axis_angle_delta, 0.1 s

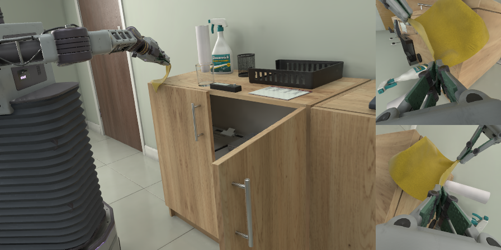R 550 371 906, 39 76 -53, 33 42 85, 2. L 523 549 899, 74 -36 -57, -56 15 -82, 2. Camera 850 -1162 1091, -13 94 -31, 99 11 -11

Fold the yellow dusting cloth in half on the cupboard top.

right position: -1.2 -0.2 -2.2; rotation: 0.11 -0.99 0.00 2.9; gripper: 0.0
left position: -1.2 -0.3 -2.2; rotation: 0.23 -0.97 0.00 4.5; gripper: 0.5
